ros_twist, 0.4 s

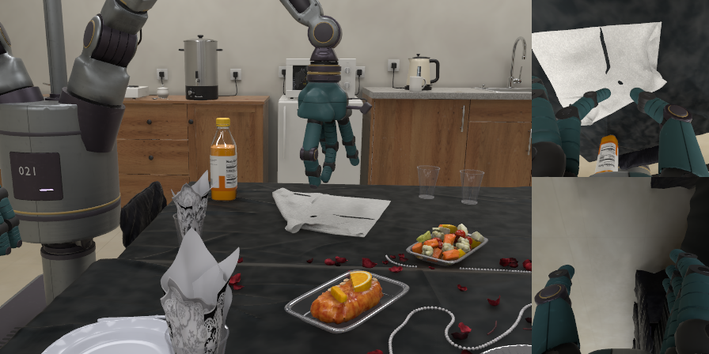R 742 125 48, 0 0 -100, 0 100 0, 202, tips 0 -119 232, 37 116 235, 0 116 235, -37 116 235. L 274 817 78, 1 -1 -100, 92 -40 1, 42, tips 0 36 232, 37 -161 210, 0 -34 235, -37 -164 207. Camera 1581 775 364, -97 -7 -22, -8 100 0

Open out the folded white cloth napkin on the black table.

right_twist: {linear: {x: 0.000, y: 0.000, z: 0.000}, angular: {x: 0.00, y: 0.00, z: 0.00}}
right_gripper: {position: 0.202}
right_thumb: {thumb_x: 0.000, thumb_y: 0.000, thumb_z: 0.000}
right_index: {index_x: 0.000, index_y: 0.000, index_z: 0.000}
right_middle: {middle_x: 0.000, middle_y: 0.000, middle_z: 0.000}
right_ring: {ring_x: 0.000, ring_y: 0.000, ring_z: 0.000}
left_twist: {linear: {x: 0.063, y: 0.025, z: -0.001}, angular: {x: 0.00, y: 0.01, z: -0.66}}
left_gripper: {position: 0.042}
left_thumb: {thumb_x: 0.000, thumb_y: 0.000, thumb_z: 0.000}
left_index: {index_x: 0.000, index_y: 0.000, index_z: 0.000}
left_middle: {middle_x: 0.000, middle_y: 0.000, middle_z: 0.000}
left_ring: {ring_x: 0.000, ring_y: 0.000, ring_z: 0.000}
